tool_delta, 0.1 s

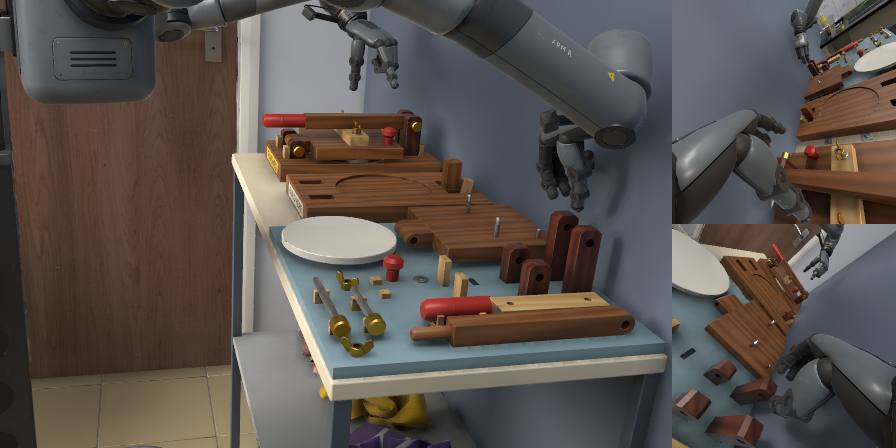R 335 305 1005, 24 97 10, -25 -4 97, 33, tips 17 22 123, 26 71 125, 6 72 125, -13 41 67. L 97 267 1583, 16 98 -14, -72 21 66, 71, tips 17 13 122, 29 -106 124, 6 -44 75, -13 -40 67. Base. Camera 1246, 2 34 94, 100 -6 0

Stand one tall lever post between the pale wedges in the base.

R504501513501500500499t500500500i500499500m500500500r500500500 L500500500500500500501t500500500i500500500m500500500r500500500 B500500500
